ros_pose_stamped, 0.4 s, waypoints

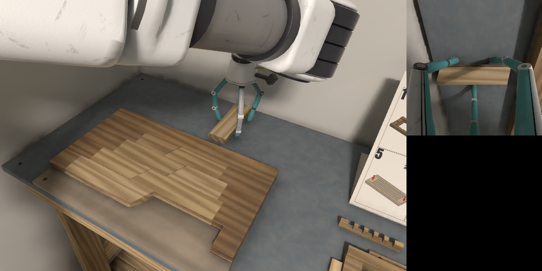R 630 -388 13, 0 0 -100, -59 81 0, 88, tips 0 -50 199, 44 25 199, -44 25 199. Base. Camera -84 -363 563, 76 7 -65, 12 -99 3
pose: {position: {x: 0.6298, y: -0.3875, z: 0.0126}, orientation: {x: -0.312, y: 0.950, z: 0.000, w: 0.001}}
gripper: {position: 0.0880}
thumb: {thumb_x: 0.0000, thumb_y: -0.0504, thumb_z: 0.1993}
index: {index_x: 0.0437, index_y: 0.0250, index_z: 0.1992}
middle: {middle_x: -0.0438, middle_y: 0.0251, middle_z: 0.1992}
base: {forward: 0.0000, left: 0.0000, turn_left: 0.000}

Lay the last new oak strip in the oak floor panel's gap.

pose: {position: {x: 0.6297, y: -0.3875, z: 0.0127}, orientation: {x: -0.312, y: 0.950, z: 0.000, w: 0.001}}
gripper: {position: 0.0548}
thumb: {thumb_x: 0.0000, thumb_y: -0.0365, thumb_z: 0.1995}
index: {index_x: 0.0304, index_y: 0.0184, index_z: 0.1994}
middle: {middle_x: -0.0200, middle_y: 0.0110, middle_z: 0.1971}
base: {forward: 0.0000, left: 0.0001, turn_left: 0.000}
